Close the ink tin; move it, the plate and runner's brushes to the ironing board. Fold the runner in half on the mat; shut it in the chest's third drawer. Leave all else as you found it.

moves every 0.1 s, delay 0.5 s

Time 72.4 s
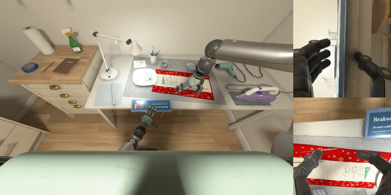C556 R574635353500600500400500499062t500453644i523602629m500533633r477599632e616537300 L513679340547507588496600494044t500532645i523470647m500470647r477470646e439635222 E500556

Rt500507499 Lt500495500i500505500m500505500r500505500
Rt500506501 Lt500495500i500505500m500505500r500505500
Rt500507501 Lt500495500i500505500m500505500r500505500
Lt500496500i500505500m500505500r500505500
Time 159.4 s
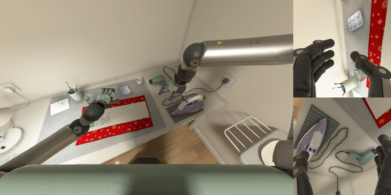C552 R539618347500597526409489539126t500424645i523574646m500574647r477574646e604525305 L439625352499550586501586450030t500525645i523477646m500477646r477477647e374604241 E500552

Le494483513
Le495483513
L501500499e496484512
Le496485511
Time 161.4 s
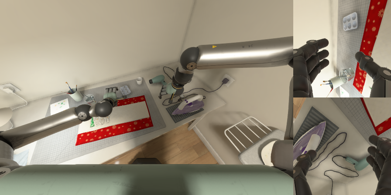C552 R537622345498597522405491531098t500440645i523556647m500556647r477556646e602527307 L445629354489558580519581444051t500535645i523466646m500466646r477466647e373594264 E500552

R493511496498493499500t500510500i500495500m500495500r500496500 L515510504494486493500
R492511496498493499500t500510500 L514510504493485493500
R493511496498493499500t500501500i500499500m500499500r500499500 L514511505492485493500
R493511496497493499500t500503500i500497500m500497500r500497500 L514511505493486493500
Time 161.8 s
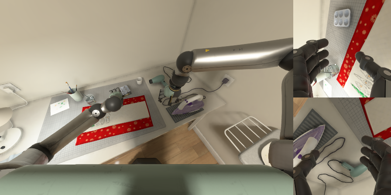C552 R534627344498598519403494521078t500447645i523542647m500543647r477542646e600529309 L450635356480569570540571441051t500535645i523466646m500466646r477466647e392616262 E500552

R493511495497493499500i500499500m500499500r500499500 L515511505493486493500
R491513494498494500500t500505500 L515512505493486492500
R488516493498494500500t500503500i500499500m500499500r500499500 L515512506494485492500
R485519492498494499500t500506499i500497499m500497499r500497499e482509509 L516514506495485492500
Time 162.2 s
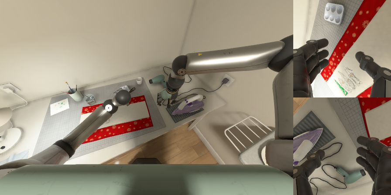C552 R531632342498599515401496511060t500458645i523535647m500536647r477535646e596532311 L456640358474579556560559445052t500535645i523466646m500466646r477466647e407622268 E500552

R483520492498495499500t500502500i500501500m500500499r500501500 L516514506495485492500
R482519492499495499500i500501500m500501500 L515514507495485492500
R482519491499495500500 L515514507495485492500
R482520490498495500500 L516514507495485492500
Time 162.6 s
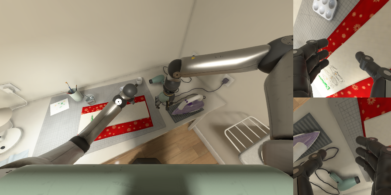C552 R528638341498599511400497501056t500461645i523534647m500534647r477534647e593535313 L463646360473587541576545454052t500535645i523466646m500466646r477466647e421625272 E500552

R483519491498495499500 L516514507496485492500
R482519491499495499500 L515514507496485492500
R481520491499495500500 L515515507495485492500
R482520490498495500500 L515514507495485492500
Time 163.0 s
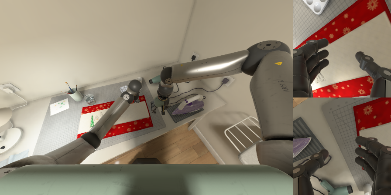C552 R521647337498600508400499493052t500464645i523534646m500533646r477534646e585540317 L470652363476593528590532470052t500535645i523466646m500466646r477466647e432624277 E500552

R482520490498495499500e477513504 L515515507495485492500e515494506
R481519490499495499500e475512503 L515515507496485493500e524489509
R481519491499495500500e478514502 L515514507495485493500e524486510
R484517492498496500500 L514512506496487493500
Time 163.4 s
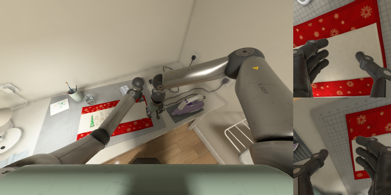C552 R513656334499600505401500485053t500464645i523534646m500534647r477534646e576546320 L476659367483597516598519490052t500535645i523466646m500466646r477466647e443623280 E500552

R489513493499497499500 L510510504497490494500
R493506496500498500500 L506505502499494497500
hold
hold
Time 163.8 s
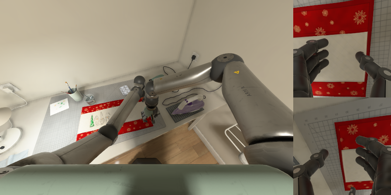C552 R505664330500600502402500478053t500464645i523534646m500534647r477534646e566552321 L483666370492600506599508512052t500535645i523466646m500466646r477466647e453619284 E500552

hold
R500501500 L500500499
R500508500 L500506499
R500515499 L500513499
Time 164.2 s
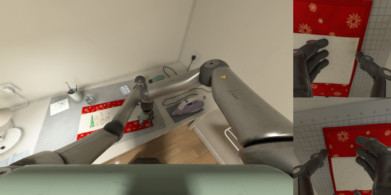C552 R500671327500600500404500473053t500464645i523534646m500534647r477534646e560556321 L488671372500600500596501527052t500535645i523466646m500466646r477466647e460616286 E500552

R499516499 L499514499
R500513499 L499511499
R500509499 L500508498
R500506499 L500506498
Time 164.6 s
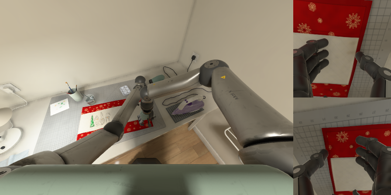C552 R500671327500600500404500473053t500464645i523534646m500534647r477534646e560557321 L488671372499600500596501527052t500535645i523466646m500466646r477466647e460616287 E500552

R500505499 Lt500501500
hold
Ri500502501
Rt500501500 L500506498499500499500t500502500
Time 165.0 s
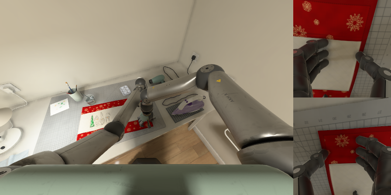C552 R500677327500600500404500473053t500464645i523534646m500534647r477534646e559561321 L488677372499600500596501527052t500535645i523466646m500466646r477466647e460616286 E500552

hold
Rm500502501
Rt500502500i500500501m500499501r500499501 Lt500499500i500501500m500501500r500502500
Rt500505500i500496501m500495500r500495500 Lt500496500i500505500m500505500r500505500
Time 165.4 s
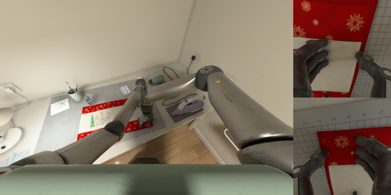C552 R500678328499600500404499473052t500463645i523533646m500534646r477534646e559562322 L488677373499600501596501527052t500535645i523465646m500466646r477466646e460616287 E500552

hold
Rt500505500i500495500m500495500r500495500 Lt500495500
Rt500505500i500495500m500495500r500495500 Li500505500m500504500r500505500
Rt500505500m500495500r500495500 L500505498t500495500m500504500
Rt500505500i500495500m500495500r500495500 Lm500504500r500505500
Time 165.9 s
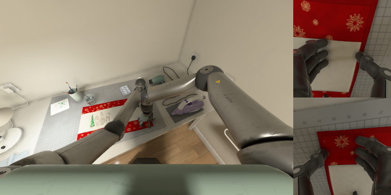C552 R500678328499600500404499473052t500463645i523533646m500533647r477533647e559562322 L488677373500600500596500527052t500535645i523465646m500465646r477465646e461615288 E500552

Rt500505500m500495500r500495500 Lt500495500i500504500m500504500r500505500
Rt500506500i500495500m500495500r500494500 Lt500495500i500505500m500504500
Rm500495500 Lm500504500r500505500
Rt500503500i500495500m500495500r500494500 Lt500495500i500504500m500504500r500505500
Rt500500499m500495500r500494499 Lt500495500i500504500m500504500r500505500
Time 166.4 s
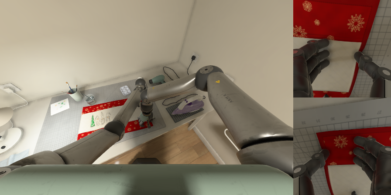C552 R499678328499600500404499473045t500466645i523530646m500529647r477529647e559562322 L488677373500600500596500527045t500532645i523468646m500468646r477468646e461615288 E500552

Ri500496500m500495500r500494499 Lt500495500i500504500m500504500r500505500
Ri500496501m500495500r500494500 Lt500495500i500504500m500504500r500505500
R503505499i500496500m500495500r500495500 Lt500494500i500504500m500504500r500505500
Rt500500501i500495500m500495500r500495500 Lt500499500i500504500m500504500r500505500
Ri500495500m500495500r500494499 Li500504500m500504500r500505500
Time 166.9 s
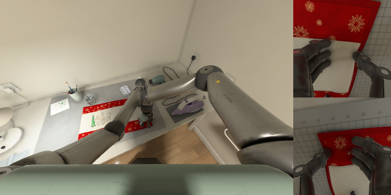C552 R499678328499600500404499473038t500469645i523526646m500525647r477525647e558562322 L488677373500600500596500527039t500528645i523471646m500472646r477472646e461615288 E500552

Rm500495500r500494500 Li500504500m500505500r500505500
Ri500495500m500495500r500494500 Li500504500r500505500
Ri500495500m500494500r500494500 L500506498i500504500m500505500r500505500
Ri500495500m500494500r500493499 Li500504500m500505500r500505500
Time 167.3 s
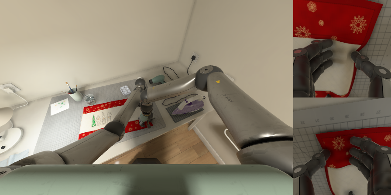C552 R499678328499600500404499473036t500468645i523523646m500522647r477520647e559562322 L488677373500600500596500527033t500526645i523474646m500475646r477475647e461615288 E500552

Ri500495500m500494500r500493499 Li500504500m500505500r500505500
Ri500495500m500494499r500493499 Li500504500m500505500r500506500
Ri500495500m500494499r500494499 Li500504500m500505500
Rm500495500r500494500 Li500504500m500505500r500506500
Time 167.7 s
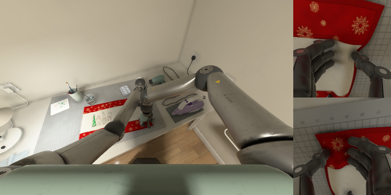C552 R499678328499600500404499473032t500468645i523519646m500518647r477516647e559562322 L488677373500600500596500527031t500527645i523478646m500478646r477478647e461615288 E500552

Ri500496500m500495500r500494499 Li500504500m500505500r500506500
Ri500496500m500495500r500494499 Li500504500m500505500r500506500
Ri500496501m500495500r500499500 Li500504500m500505500r500506500
Ri500496501m500495500 Li500504500m500505500r500506500
